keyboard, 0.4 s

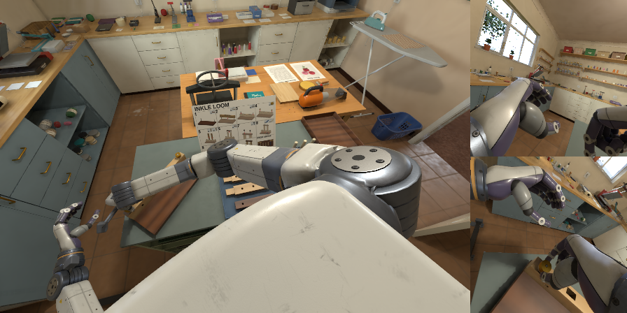R -439 657 193, -4 100 -2, -95 -3 31, 11, tips 13 29 125, 16 64 125, 7 45 69, -10 42 62, -22 41 55. L -553 604 174, 12 31 94, 79 55 -28, 46, tips 15 -16 124, 20 -77 125, 4 -77 125, -13 -78 121, -28 -80 109. Base. Camera 1611, 0 83 56, 100 0 0

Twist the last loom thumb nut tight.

R> z6 thumb -8 -10 2 index 6 9 2
